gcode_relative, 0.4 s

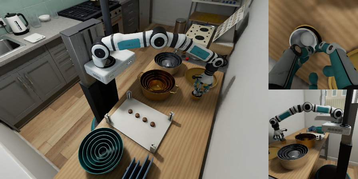R 658 359 60, -2 -20 -98, 15 97 -20, 28, tips 0 -12 147, 18 -5 148, 16 22 108, -16 22 108, -18 -5 147. Base. Camera 706 -472 835, -43 52 -74, 79 61 -3

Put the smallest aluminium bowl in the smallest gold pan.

G91 G1 X-0.2 Y0.1 Z-1.3 A-0.4 B-0.3 C0.0 S27.4
M100 (thumb) 0.0 -13.9 9.0
M100 (index) 1.5 8.2 -2.7
M100 (little) -1.2 7.0 0.3
